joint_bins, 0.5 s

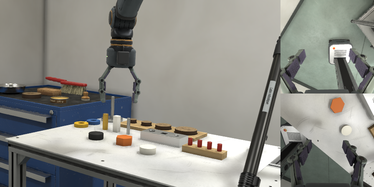R joints -27 79 94 77 -63 3, 357 -516 163, 0 0 -100, 2 -100 0, 79. L joints 22 0 82 0 -104 0, 532 216 163, 0 0 -100, 0 -100 0, 106. Torso joints 887. Camera -722 -364 326, 97 -19 -13, -19 -98 5

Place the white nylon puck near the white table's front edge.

153 101 93 114 114 64 183 128 128 128 128 128 128 255 128
